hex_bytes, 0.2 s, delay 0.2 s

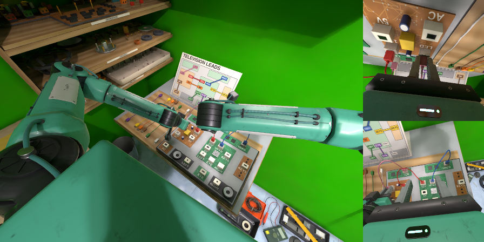R 161 459 373, 39 77 50, 79 0 -62, 55. L 19 636 517, 38 79 49, -79 0 61, 17. Base. Head 32 50. Camera 708, 0 77 64, 100 0 0

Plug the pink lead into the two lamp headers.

8008008008008008007F48057FD7FB800800800B7E800800800800800
